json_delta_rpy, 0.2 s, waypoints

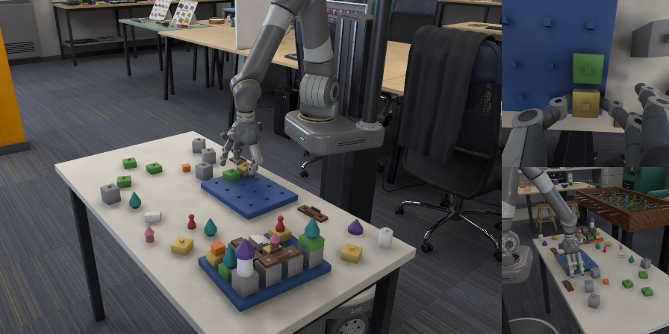R 381 98 45, 0 1 -100, 29 -96 0, 38, tips 0 -31 175, 30 95 176, 0 30 177, -30 94 176. Base. Camera 854 1399 684, -32 -85 -42, -94 35 0

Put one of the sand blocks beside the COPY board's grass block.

{"arm": {"position": {"x": -2.0, "y": -2.4, "z": -0.1}, "rotation": {"roll": -0.3, "pitch": 0.1, "yaw": -0.5}, "grip": 0.16, "thumb": {"thumb_x": 0.0, "thumb_y": 12.8, "thumb_z": -3.6}, "index": {"index_x": 0.0, "index_y": -0.1, "index_z": 0.1}, "middle": {"middle_x": 0.0, "middle_y": -21.1, "middle_z": -5.8}, "ring": {"ring_x": 0.0, "ring_y": 1.2, "ring_z": -0.8}}, "base": {"forward": 0.1, "left": 0.0, "turn_left": 0.0}}
